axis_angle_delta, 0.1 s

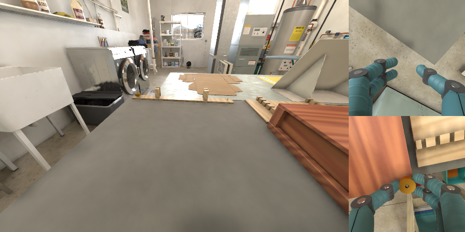R 90 -758 110, 0 1 -100, 70 -71 -1, 19, tips 0 -19 146, 12 18 147, -12 16 147. L 436 173 111, 0 0 -100, -100 8 0, 31, tips 0 25 146, 12 -23 146, -12 -24 147. Base. Head -30 32. Camera 185 -45 249, 73 -42 -53, -50 -87 0

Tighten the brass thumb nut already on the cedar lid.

right position: 0.0 0.0 0.0; rotation: 0.00 0.00 -1.00 8.5; gripper: 0.4; thumb: 0.0 1.1 -0.4; index: 0.0 -0.8 -0.3; middle: 0.0 -0.8 -0.3
left position: 0.0 0.0 0.0; gripper: 3.1; thumb: 0.0 0.0 0.0; index: 0.0 0.0 0.0; middle: 0.0 0.0 0.0
base: 0.0 0.0 0.0
head: 0.1 0.0
